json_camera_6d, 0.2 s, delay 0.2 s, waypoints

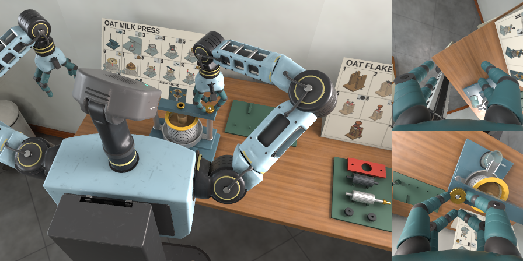R 41 -85 1107, 2 61 79, -99 12 -6, 22, tips 18 -18 131, 19 20 131, -19 6 127, -19 -6 127. L -441 -157 1146, 2 60 80, 71 -57 42, 84, tips 18 50 131, 19 -50 131, -19 -50 131, -19 50 131. Base. Camera 1083, -2 -60 -80
{"right": {"position": [0.041, -0.085, 1.107], "rotation": [0.133, 0.785, -0.605, -0.991, 0.121, -0.062], "gripper": 0.022, "thumb": [0.018, -0.018, 0.131], "index": [0.019, 0.020, 0.131], "middle": [-0.019, 0.006, 0.127], "ring": [-0.019, -0.006, 0.127]}, "left": {"position": [-0.441, -0.157, 1.146], "rotation": [-0.702, -0.561, 0.438, 0.712, -0.566, 0.415], "gripper": 0.084, "thumb": [0.018, 0.050, 0.131], "index": [0.019, -0.050, 0.131], "middle": [-0.019, -0.050, 0.131], "ring": [-0.019, 0.050, 0.131]}, "base": [0.000, 0.000, 0.000]}

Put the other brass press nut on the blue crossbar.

{"right": {"position": [0.049, -0.084, 1.106], "rotation": [-0.323, 0.754, -0.573, -0.946, -0.244, 0.212], "gripper": 0.007, "thumb": [0.018, -0.005, 0.126], "index": [0.019, -0.003, 0.122], "middle": [-0.019, -0.001, 0.124], "ring": [-0.019, 0.001, 0.124]}, "left": {"position": [-0.441, -0.157, 1.146], "rotation": [-0.702, -0.559, 0.441, 0.712, -0.563, 0.420], "gripper": 0.083, "thumb": [0.018, 0.050, 0.131], "index": [0.019, -0.050, 0.131], "middle": [-0.019, -0.051, 0.131], "ring": [-0.019, 0.050, 0.131]}, "base": [0.000, -0.001, 0.000]}
